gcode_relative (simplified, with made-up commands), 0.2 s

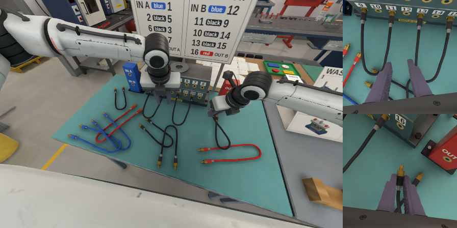R 518 -122 923, 34 17 -92, 38 -93 -3, 15. L 501 113 984, 29 5 -96, 15 -99 0, 34. Base. Head 10 52. Camera 144 13 1358, 61 11 -79, 17 -98 0

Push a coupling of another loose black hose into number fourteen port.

T1 G91 G1 X-5.6 Y-6.9 Z-0.9 A2.7 B1.4 C-5.7 S0.4
